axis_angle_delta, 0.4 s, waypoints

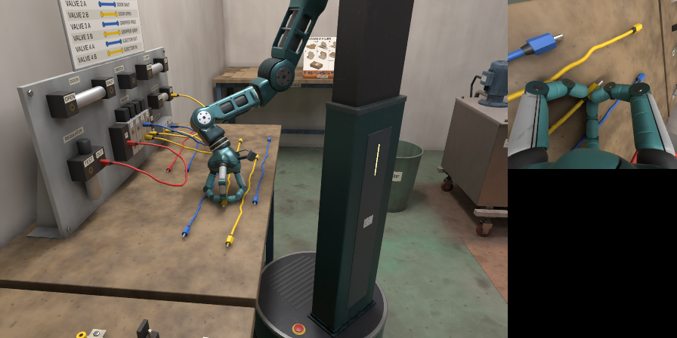R 17 414 809, -52 42 -75, 25 91 33, 9, tips 0 -16 135, 6 3 130, -13 8 134. Base. Camera -690 864 1290, 71 -56 -42, -62 -78 -2

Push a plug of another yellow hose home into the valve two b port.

position: -0.1 0.0 -0.2; rotation: -0.74 -0.55 0.39 0.5; gripper: 0.0; thumb: 0.0 0.8 -0.5; index: 0.0 0.0 -0.1; middle: 0.9 -0.5 -0.6
base: 0.0 0.0 0.0
